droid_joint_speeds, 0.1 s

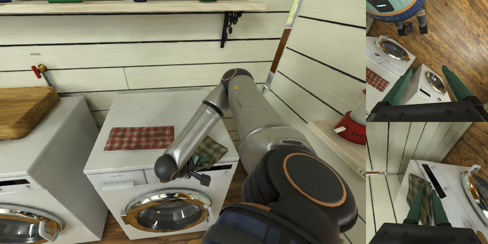R joints 97 55 -136 132 62 -108 88, 263 -406 861, -7 -76 -64, 6 64 -77, 21. L joints 133 38 -96 97 127 -105 63, 368 162 1182, 0 0 -100, 0 100 0, 80. Torso joints 330. Camera 94 -66 1361, 49 -60 -63, -78 -63 0

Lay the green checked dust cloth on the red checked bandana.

[-0.02, -0.08, 0.07, -0.01, 0.09, -0.03, 0.05, 0.84, 0.00, 0.00, 0.00, 0.00, 0.00, 0.00, 0.00, 0.00, 0.000]
